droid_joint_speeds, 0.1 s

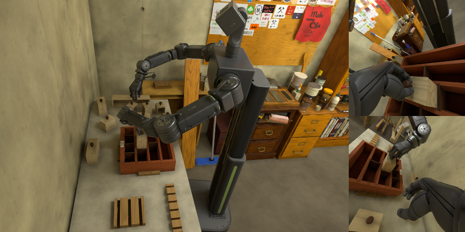R joints 61 50 -75 93 92 -51 -36, 526 -164 230, 0 0 -100, 36 93 1, 30, tips 13 18 105, 20 61 105, 5 61 105, -8 34 55, -18 33 50. L joints 65 31 -88 76 109 -71 -91, 469 88 166, 1 2 -100, 60 80 2, 8, tips 13 -30 104, 20 -51 105, 5 -51 105, -9 -36 47, -18 -35 43. Torso joints 941. Base. Camera 338 1079 1068, -3 -79 -61, -100 -2 9

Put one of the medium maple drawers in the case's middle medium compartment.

[0.00, 0.00, 0.00, 0.00, 0.00, 0.00, 0.00, 0.62, 0.000, 0.000, 0.000, 0.000, 0.000, 0.000, 0.000, 0.000, 0.000, 0.000, 0.000, 0.000, 0.000, 0.000, 0.000, -0.10, -0.07, 0.00, -0.16, -0.03, 0.04, -0.12, 1.00, 0.000, 0.000, 0.000, 0.000, 0.000, 0.000, 0.000, 0.000, 0.000, 0.000, 0.000, 0.000, 0.000, 0.000, 0.000, 0.000, 0.000, 0.000, 0.00]
